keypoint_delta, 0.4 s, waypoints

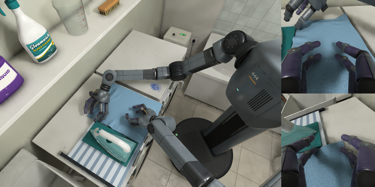R -284 881 406, -41 61 -67, -75 20 64, 78, tips 22 -49 176, 22 49 176, -22 47 176, -22 -48 176. L -40 875 415, -64 58 50, 62 0 79, 45, tips 22 32 176, 22 -32 176, -22 -32 176, -22 32 176. Camera 909, 1 84 54, 100 -1 0

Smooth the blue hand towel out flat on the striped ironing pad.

R509480507492503506506498495t500505500i500495500m500496500r500505500 L499503500504502503499502496t500500500i500500500m500496500r500504502
